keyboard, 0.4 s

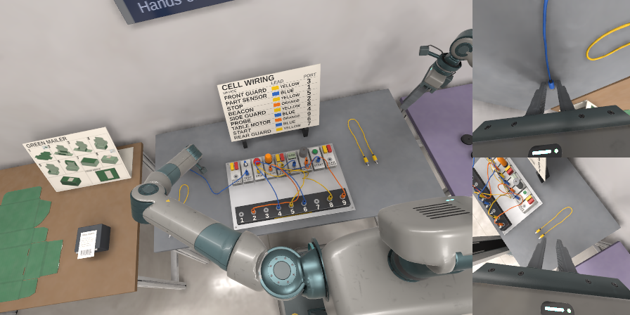R 512 885 644, -29 95 -4, 58 21 79, 26. L -450 1146 582, -48 84 26, -47 0 -88, 26. Base. Camera 1163, -13 88 46, 99 15 0

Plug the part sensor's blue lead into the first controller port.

L> f1 s1 x26
